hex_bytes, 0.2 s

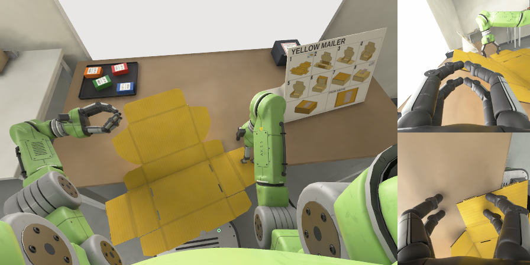R 182 682 322, -4 100 -3, 7 -3 -100, 80, tips 18 -47 147, 18 49 146, -18 48 146, -18 -48 146. L -271 523 367, 95 5 31, 27 38 -89, 0, tips 19 7 146, 18 -7 146, -18 -7 146, -18 7 146. Base. Camera 1438, 0 87 50, 100 0 0

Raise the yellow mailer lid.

8008008008008008007D1800800800800800800800800800800800800800800800800800800F72800800800800800800800800800800800800800800800
